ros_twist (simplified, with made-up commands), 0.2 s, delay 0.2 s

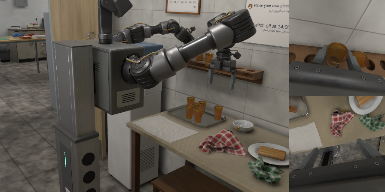R 479 -326 337, 0 0 -100, 0 -100 0, 110. L 870 121 410, 84 -9 -53, -11 -99 0, 52. Base. Camera -636 -1086 689, 61 73 -31, 77 -64 2

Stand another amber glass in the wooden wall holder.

right_twist: {linear: {x: 0.000, y: 0.000, z: 0.000}, angular: {x: 0.00, y: 0.00, z: 0.00}}
right_gripper: {position: 0.110}
left_twist: {linear: {x: -0.003, y: 0.001, z: -0.024}, angular: {x: 0.00, y: 0.00, z: 0.00}}
left_gripper: {position: 0.050}
cmd_vel: {linear: {x: 0.000, y: 0.000}, angular: {z: 0.00}}
